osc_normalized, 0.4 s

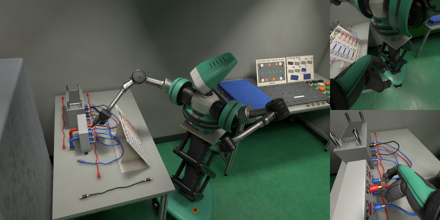R 487 -595 977, 42 -40 -81, -83 -53 -17, 26, tips 15 26 125, 24 65 125, 6 69 126, -10 40 64, -21 39 59. L 253 291 1143, -35 20 -92, 32 94 9, 29, tips 15 -25 124, 24 -69 125, 7 -68 125, -10 -40 66, -21 -39 60. Base. Camera 1270 645 2093, -65 -51 -56, -65 76 8

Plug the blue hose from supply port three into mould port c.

[-0.033, 0.019, 0.115, 0.000, 0.000, 0.000, 0.40, -0.002, 0.011, 0.001, 0.001, -0.014, 0.000, -0.001, -0.009, 0.000, 0.000, 0.004, 0.006, 0.000, 0.000, 0.000, 0.000, 0.000, 0.000, 0.000, 0.000, 0.000, 0.39, 0.000, 0.000, 0.000, 0.000, 0.000, 0.000, 0.000, 0.000, 0.000, 0.000, 0.000, 0.000, 0.000, 0.000, 0.000, 0.000, 0.000, 0.000]
